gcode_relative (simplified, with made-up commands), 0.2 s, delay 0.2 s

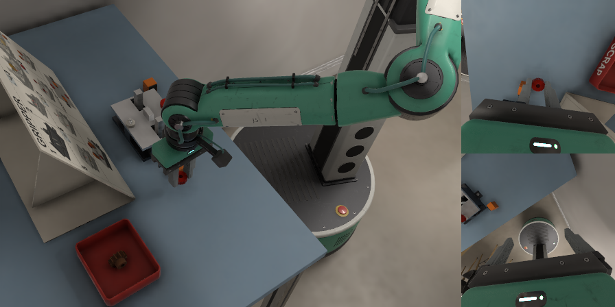R 494 -80 217, 0 0 -100, 0 -100 0, 110. L 551 391 53, 0 0 -100, 89 45 0, 26. Base. Camera 692 951 889, -24 -57 -79, -96 24 12

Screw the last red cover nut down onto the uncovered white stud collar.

T2 G91 G1 X15.1 Y-28.1 Z16.9 A0.2 B-0.2 C19.8 S0.0
